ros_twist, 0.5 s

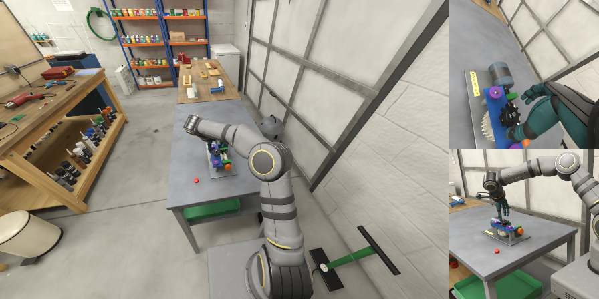R 562 106 123, 0 0 -100, 54 -84 0, 57, tips 12 4 104, 20 74 105, 5 74 105. Base. Camera 21 147 626, 72 -11 -69, -15 -99 0

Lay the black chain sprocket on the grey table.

twist: {linear: {x: 0.000, y: -0.001, z: -0.041}, angular: {x: 0.00, y: 0.00, z: 0.00}}
gripper: {position: 0.057}
thumb: {thumb_x: 0.000, thumb_y: 0.000, thumb_z: 0.000}
index: {index_x: 0.000, index_y: 0.000, index_z: 0.000}
middle: {middle_x: 0.000, middle_y: 0.000, middle_z: 0.000}
cmd_vel: {linear: {x: 0.000, y: 0.000}, angular: {z: 0.000}}
